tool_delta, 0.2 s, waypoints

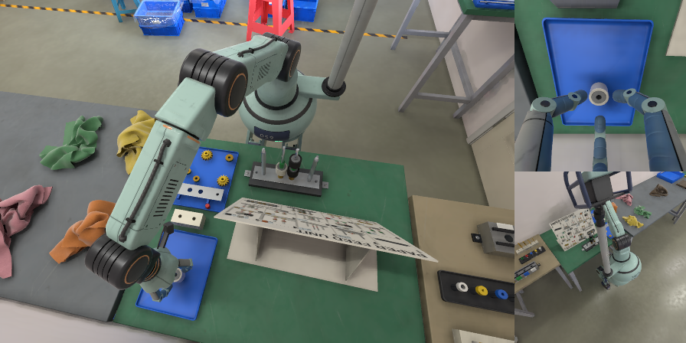R -238 659 62, 0 100 0, 76 0 -65, 44, tips 0 -30 147, 26 15 147, -26 15 146. Base. Camera 1484, -2 88 48, 100 3 0

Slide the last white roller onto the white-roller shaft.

R500500500500500500501t500500500i500500500m500500500 B500500500
